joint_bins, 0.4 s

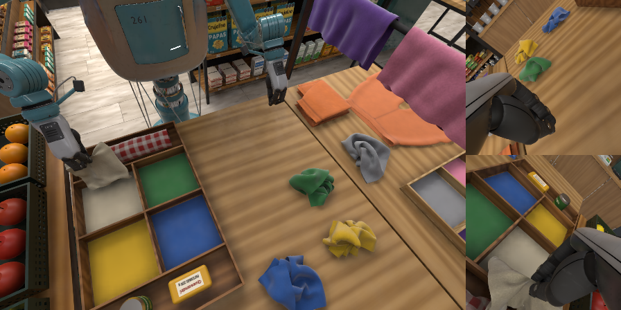R joints 84 71 -91 122 50 -63 62, 471 -302 884, -10 0 -100, 100 0 -10, 0, tips 13 35 124, 19 49 125, 4 50 125. L joints 13 27 -1 129 22 -92 17, 452 289 863, 0 0 -100, -100 0 0, 0, tips 15 -45 123, 21 -52 125, 4 -48 124. Torso joints 276. Base. Camera 889 -86 1379, -47 26 -85, 42 91 4

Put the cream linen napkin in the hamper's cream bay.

125 123 127 120 127 131 125 0 128 128 128 128 128 128 128 128 128 128 128 128 128 128 128 128 0 128 128 128 128 128 128 128 128 128 128 128 128 128
